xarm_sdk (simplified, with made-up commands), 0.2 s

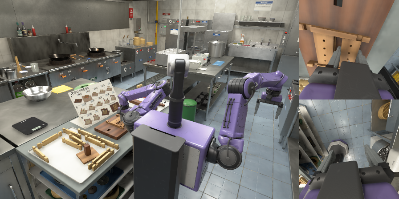R 528 -363 298, 0 0 -100, 0 -100 0, 94. L 339 523 44, 1 0 -100, 0 -100 0, 49. Base. Camera -628 -271 805, 78 47 -42, 52 -85 2
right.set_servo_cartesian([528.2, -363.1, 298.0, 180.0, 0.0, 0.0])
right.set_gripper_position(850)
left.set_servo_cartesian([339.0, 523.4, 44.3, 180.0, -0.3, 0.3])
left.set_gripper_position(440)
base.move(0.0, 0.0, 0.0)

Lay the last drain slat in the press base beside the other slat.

right.set_servo_cartesian([528.1, -363.1, 297.8, 180.0, 0.0, 0.0])
left.set_servo_cartesian([338.5, 522.6, 41.3, 180.0, -0.4, 0.3])
left.set_gripper_position(350)
